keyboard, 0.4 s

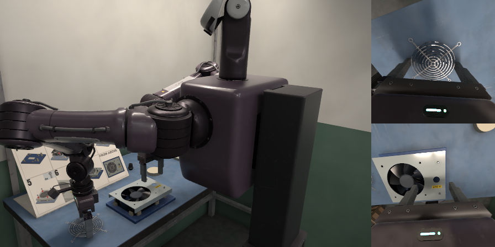R -116 521 1007, 0 100 0, 64 0 77, 78. L -319 608 811, 1 100 0, -49 0 87, 110. Base. Camera 622, 1 29 96, 100 -3 0

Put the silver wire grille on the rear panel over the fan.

L> x13
